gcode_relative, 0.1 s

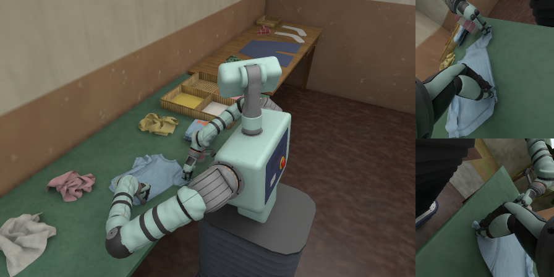R 344 -96 14, 10 0 -99, 5 100 1, 0, tips 13 31 106, 18 44 106, 4 42 107. L 444 105 14, 10 0 -99, -6 100 -1, 0, tips 12 -31 106, 17 -43 106, 2 -40 107. Base. Camera -202 767 1016, 37 -71 -60, -88 -47 2

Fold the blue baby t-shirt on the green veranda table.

T1 G91 G1 X-0.6 Y-0.2 Z0.9 A0.0 B0.0 C0.0 S0.1
T1 M100 (thumb) 0.5 5.0 -2.6
T1 M100 (index) -0.1 -3.2 -1.9
T1 M100 (middle) 0.2 -1.9 -1.9
T2 G91 G1 X-0.2 Y0.1 Z1.5
T2 M100 (thumb) 0.3 -5.1 -2.5
T2 M100 (index) -0.6 4.2 -2.6
T2 M100 (middle) 0.4 1.7 -1.1
